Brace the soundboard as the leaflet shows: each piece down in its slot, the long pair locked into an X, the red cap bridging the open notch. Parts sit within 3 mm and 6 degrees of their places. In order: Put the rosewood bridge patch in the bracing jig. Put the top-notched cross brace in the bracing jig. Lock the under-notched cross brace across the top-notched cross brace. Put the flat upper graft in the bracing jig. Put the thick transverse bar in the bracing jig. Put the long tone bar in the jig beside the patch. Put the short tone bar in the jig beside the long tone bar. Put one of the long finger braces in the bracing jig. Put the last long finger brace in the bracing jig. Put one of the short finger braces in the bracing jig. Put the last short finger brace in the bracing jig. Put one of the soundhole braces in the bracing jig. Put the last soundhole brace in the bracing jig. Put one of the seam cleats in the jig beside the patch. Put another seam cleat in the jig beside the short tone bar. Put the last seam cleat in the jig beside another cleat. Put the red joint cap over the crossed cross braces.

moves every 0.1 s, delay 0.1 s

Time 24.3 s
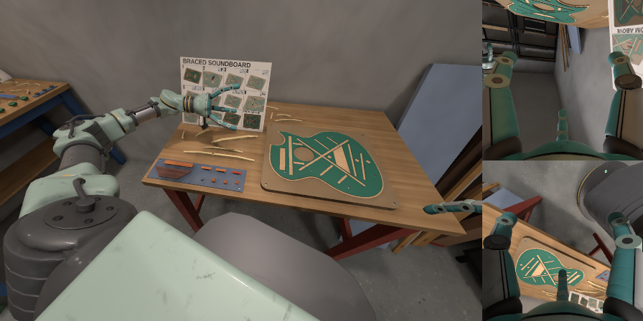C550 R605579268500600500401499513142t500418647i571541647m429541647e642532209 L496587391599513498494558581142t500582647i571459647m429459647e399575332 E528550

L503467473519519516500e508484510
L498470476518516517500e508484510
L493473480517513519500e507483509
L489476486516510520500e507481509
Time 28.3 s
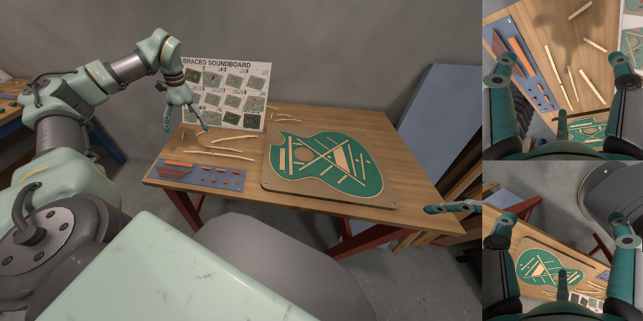C550 R605579268499600500401499513142t500418647i571541647m429541647e642532209 L451597383500600500495500600142t500582647i571459647m429459647e400551336 E528550

L481514456500507500500t500489500i490506500m510506500
L477518446500509500500t500492500i491505500m509505500
L473520440499509500500t500494500i490505500m510505500
L472521439499510500500t500495500i490505500m510505500
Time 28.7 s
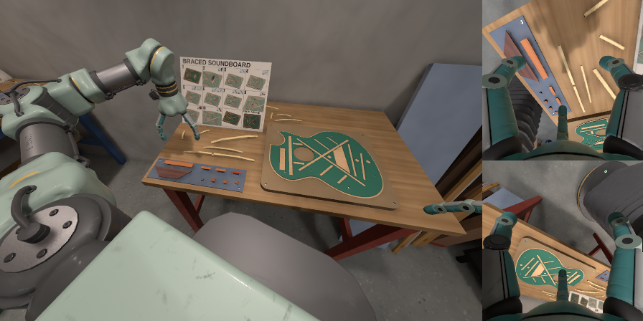C550 R605579268499600500401499513142t500418647i571541647m429541647e642532209 L446601372500600500502500600121t500569647i559466647m441466647e391553328 E528550

L472523439499510500500t500495500i491506500m509506500
L474525442499510500500t500493500i491506500m509506500
L480529454499507500500t500492500i490506500m510506500
L488531469499505500500t500492500i490506499m510506499
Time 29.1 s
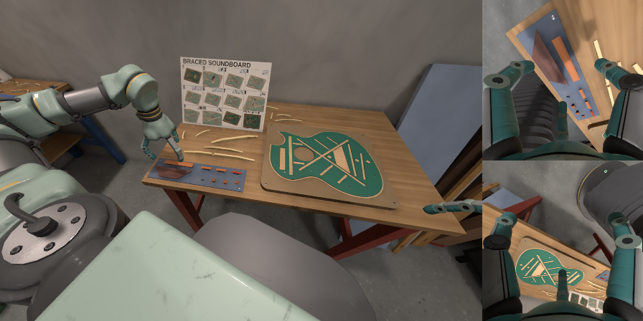C550 R605579268499600500401499513142t500418647i571541647m429541647e642532209 L437609352500600500513500599098t500561647i548473647m452473647e379553312 E528550

L494526484t500492499i491505496m509505496
L497518494t500492499i496502498m504502498
L499510498t500492500i497501498m503502498
L500506499t500494499
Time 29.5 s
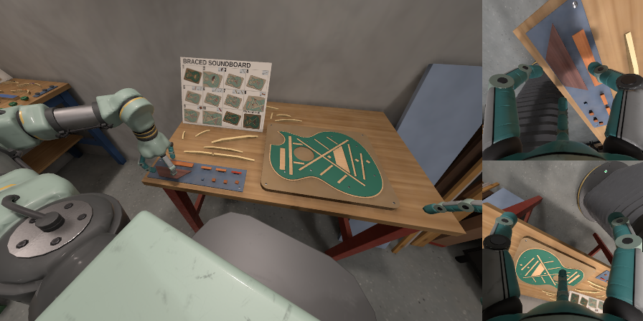C550 R605579268499600500401499513142t500418647i571541647m429541647e642532210 L434619345499600499518501598074t500551646i537479644m463479644e376553306 E528550

Lt500494500i490506497m510506497
Lt500497500i500501499m500500499
Lt500494499i496502499m504502499
Lt500487497i490506497m510506497
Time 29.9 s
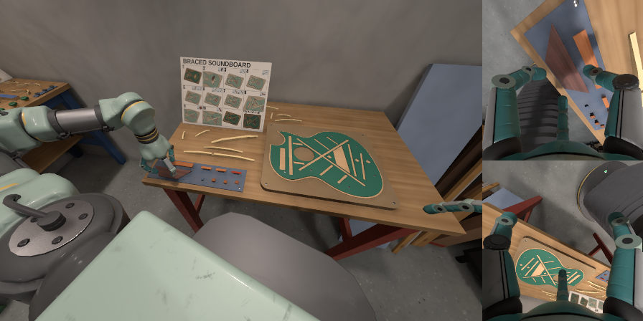C550 R605579268499600500401499513142t500418647i571541647m429541647e642532209 L434621344500600499518501598061t500543646i531482642m469482642e376553306 E528550

L500499499t500498500i499500500m501500500
Lt500503498i506497501m494496501
L500502498i509495502
L499508497
